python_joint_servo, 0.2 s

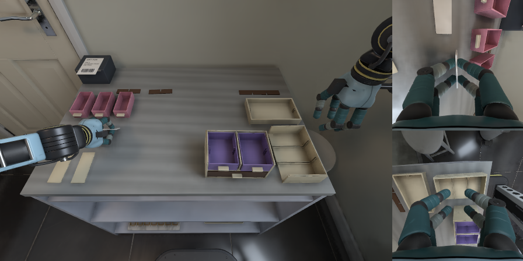R joints 86 73 -74 109 -87 101 38, 435 -337 167, -1 1 -100, -100 4 1, 24, tips 19 -20 131, 19 20 131, -19 20 131, -19 -20 131. L joints 90 77 -118 123 -155 46 79, 513 305 30, 71 0 -71, 71 0 71, 0, tips 19 5 131, 19 -9 131, -19 -8 131, -19 6 131. Torso joints 629. Base. Head 0 53. Camera 127 0 531, 60 0 -80, 0 -100 0
right.servo_j([1.492, 1.275, -1.292, 1.901, -1.519, 1.770, 0.668])
right.gripper.move(0.024)
right.move_thumb(0.019, -0.020, 0.131)
right.move_index(0.019, 0.020, 0.131)
right.move_middle(-0.019, 0.020, 0.131)
right.move_ring(-0.019, -0.020, 0.131)
left.servo_j([1.570, 1.343, -2.061, 2.152, -2.713, 0.800, 1.371])
left.gripper.move(0.000)
left.move_thumb(0.019, 0.005, 0.131)
left.move_index(0.019, -0.009, 0.131)
left.move_middle(-0.019, -0.008, 0.131)
left.move_ring(-0.019, 0.006, 0.131)
torso.move(0.629)
base.move(0.000, 0.000, 0.000)
head.move(-0.001, 0.920)

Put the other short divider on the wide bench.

right.move_thumb(0.019, -0.021, 0.131)
right.move_index(0.019, 0.021, 0.131)
right.move_middle(-0.019, 0.021, 0.131)
left.servo_j([1.583, 1.371, -2.056, 2.186, -2.697, 0.816, 1.349])
left.gripper.move(0.003)
left.move_thumb(0.019, 0.009, 0.131)
left.move_index(0.019, -0.013, 0.131)
left.move_middle(-0.019, -0.012, 0.131)
left.move_ring(-0.019, 0.010, 0.131)
